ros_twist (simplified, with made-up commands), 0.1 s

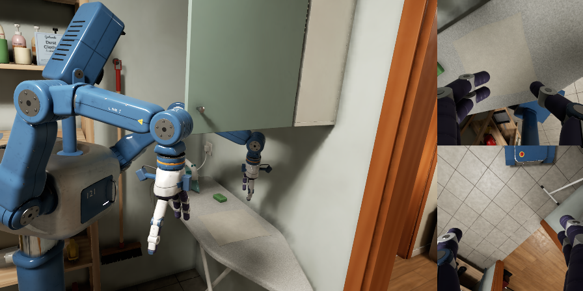R 546 -225 1241, 0 0 -100, 0 100 0, 126, tips 0 -75 146, 12 74 147, -12 74 147. L 619 391 1092, -8 17 -98, 32 -93 -18, 53, tips 0 35 145, 12 -35 146, -12 -35 146. Camera 800 -769 1601, -26 93 -26, 96 29 7

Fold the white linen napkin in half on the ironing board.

right_twist: {linear: {x: 0.000, y: 0.000, z: 0.000}, angular: {x: 0.00, y: 0.00, z: 0.00}}
right_gripper: {position: 0.126}
right_thumb: {thumb_x: 0.000, thumb_y: 0.000, thumb_z: 0.000}
right_index: {index_x: 0.000, index_y: 0.000, index_z: 0.000}
right_middle: {middle_x: 0.000, middle_y: 0.000, middle_z: 0.000}
left_twist: {linear: {x: 0.039, y: 0.027, z: -0.158}, angular: {x: -0.23, y: -0.15, z: 0.67}}
left_gripper: {position: 0.054}
left_thumb: {thumb_x: 0.000, thumb_y: 0.000, thumb_z: 0.000}
left_index: {index_x: 0.000, index_y: 0.000, index_z: 0.000}
left_middle: {middle_x: 0.000, middle_y: 0.000, middle_z: 0.000}
